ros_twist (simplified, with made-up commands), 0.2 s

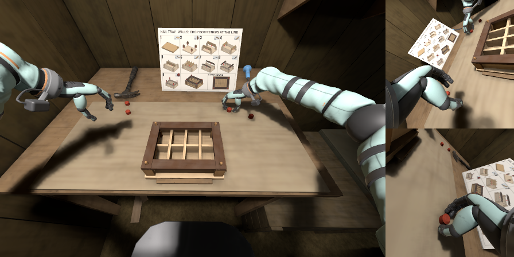R 634 -171 27, 1 0 -100, 52 85 0, 29, tips 13 18 104, 20 59 105, 5 60 105. L 444 279 183, 0 0 -100, -86 50 0, 40, tips 13 -13 105, 18 -66 106, 3 -65 105. Base. Head 1 42. Camera 154 1 461, 63 1 -77, 1 -100 0

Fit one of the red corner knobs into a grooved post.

right_twist: {linear: {x: 0.000, y: 0.000, z: 0.000}, angular: {x: 0.00, y: 0.00, z: 0.00}}
right_gripper: {position: 0.021}
right_thumb: {thumb_x: 0.000, thumb_y: 0.008, thumb_z: 0.000}
right_index: {index_x: 0.000, index_y: -0.016, index_z: 0.000}
right_middle: {middle_x: 0.000, middle_y: -0.012, middle_z: 0.000}
left_twist: {linear: {x: 0.000, y: 0.000, z: 0.000}, angular: {x: 0.00, y: 0.00, z: 0.00}}
left_gripper: {position: 0.040}
left_thumb: {thumb_x: 0.000, thumb_y: 0.000, thumb_z: 0.000}
left_index: {index_x: 0.000, index_y: 0.000, index_z: 0.000}
left_middle: {middle_x: 0.000, middle_y: 0.000, middle_z: 0.000}
cmd_vel: {linear: {x: 0.000, y: 0.000}, angular: {z: 0.00}}
head: {pan: 0.00, tilt: 0.00}
